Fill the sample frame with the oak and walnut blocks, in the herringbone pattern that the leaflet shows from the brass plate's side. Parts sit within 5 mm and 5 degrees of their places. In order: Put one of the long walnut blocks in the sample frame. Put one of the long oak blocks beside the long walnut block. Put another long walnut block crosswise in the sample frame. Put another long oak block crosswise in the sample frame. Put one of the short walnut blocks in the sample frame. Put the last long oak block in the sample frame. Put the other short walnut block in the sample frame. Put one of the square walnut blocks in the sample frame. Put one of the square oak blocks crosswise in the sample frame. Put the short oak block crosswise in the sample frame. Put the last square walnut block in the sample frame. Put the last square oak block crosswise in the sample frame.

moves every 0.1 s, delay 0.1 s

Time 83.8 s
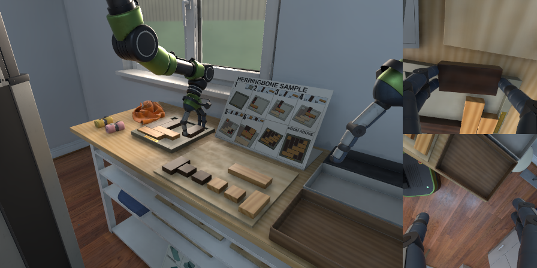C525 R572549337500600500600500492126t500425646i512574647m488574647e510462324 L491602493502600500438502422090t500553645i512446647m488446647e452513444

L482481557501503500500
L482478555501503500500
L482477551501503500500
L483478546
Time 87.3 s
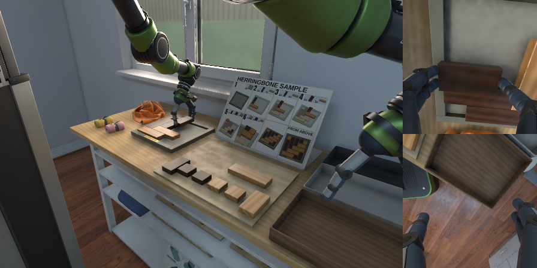C525 R572569337500600500600500492126t500425646i512574647m488574647e510482324 L479608533503600501432503426090t500553645i512446647m488446647e456519472

L499504499
Re499502500 L499504499
L499505499
L499505499
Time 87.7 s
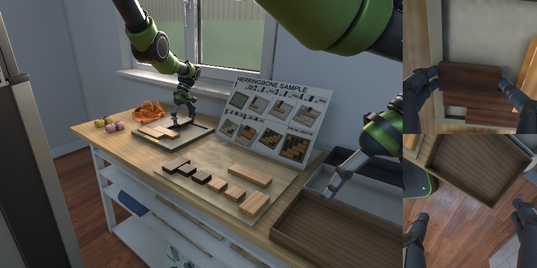C525 R572569337500600500600500492126t500425646i512574647m488574647e510481324 L479609533503600501432503426090t500553645i512446647m488446647e457518473

L499505499
L499505499
L499504499
L499503498
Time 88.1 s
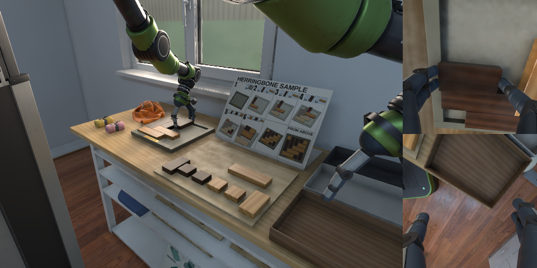C525 R573569337500600500600500492126t500425646i512574647m488574647e510482324 L479611533503600501432503426090t500553645i512446647m488446647e457517474

hold
hold
L499499499
hold
hold
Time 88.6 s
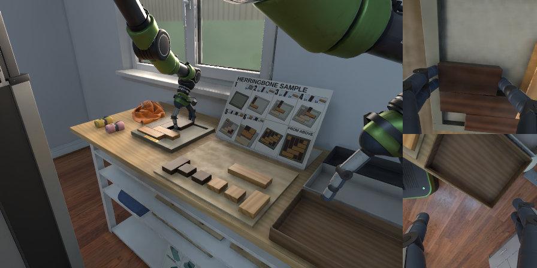C525 R572569337500600500600500492126t500425646i512574647m488574647e510482324 L479612533503600501432503426090t500553645i512446647m488446647e458517475

hold
L499499500
L498500500
hold
hold
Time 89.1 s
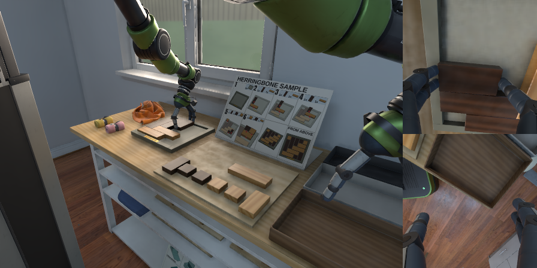C525 R572569337500600500600500492126t500425646i512574647m488574647e510482324 L479613533504600501432503426090t500553645i512446647m488446647e458516475

L499499499500499500500
hold
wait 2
Lt500489500i500509500m500509501
Lt500496500i500503500m500503500
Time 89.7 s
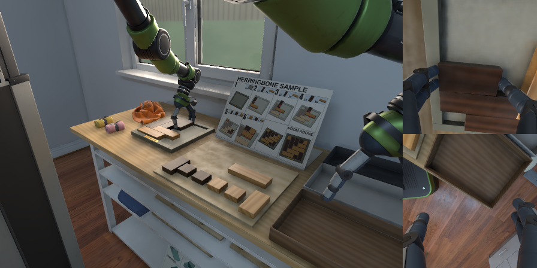C525 R572569337500600500600500492126t500425646i512574647m488574647e510482324 L479613533503600502433503426093t500554645i512445647m488445646e458516475

Lt500501500i500499500m500499500
Lt500502500i500498500m500498500
Lt500503500i500497500m500497500
Lt500504500i500496500m500496500
Lt500506500i500496500m500494500
Lt500504500i500498500m500494500
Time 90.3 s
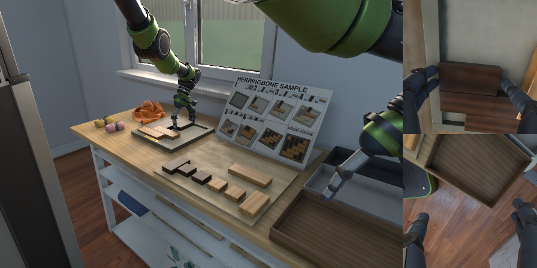C525 R572569337500600500600500492126t500425646i512574647m488574647e510482324 L479613533503600501433503426099t500558645i512442647m488442647e458516475

Lm500498500
Lm500501500
Lm500502500
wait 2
R497496499e500497500 L499496499e502495502
R497489499e500490500 L499490499e502488502
R496480499e499484500 L499481499e501481502
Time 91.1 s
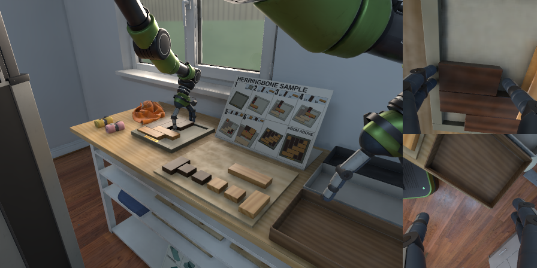C525 R572569337500600500600500492126t500425646i512574647m488574647e510482324 L479613533503600501433503426104t500561645i512440647m488439647e458516475

R496473499e498479500 L498474499e501475501
R496472498e500472500 L498472498e501470502
R496477498e501474500 L498477498e502474503
hold
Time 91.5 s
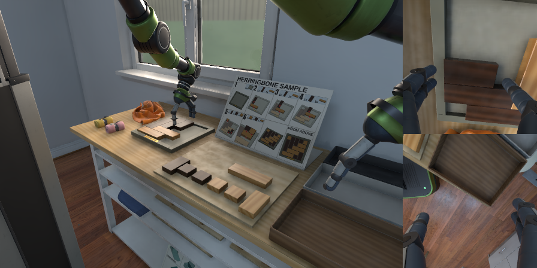C525 R572561337500600500600500492126t500425646i512574647m488574647e510474324 L479605533503600501433503426104t500561645i512440647m488439647e458508475

L499493499
hold
hold
hold
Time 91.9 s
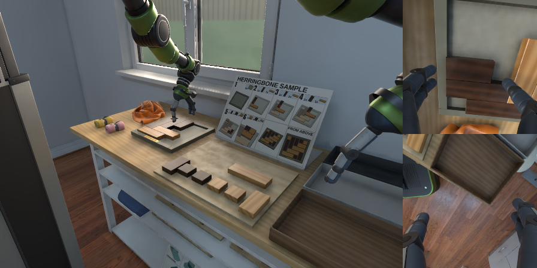C525 R572559337500600500600500492126t500425646i512574647m488574647e510472324 L479603533503600501433503426104t500561645i512440647m488439647e458506476

hold
L500498497t500498500i500501500m500502500
L502498494t500489500i500510500m500510500
L505499489t500487500i500512500m500512500
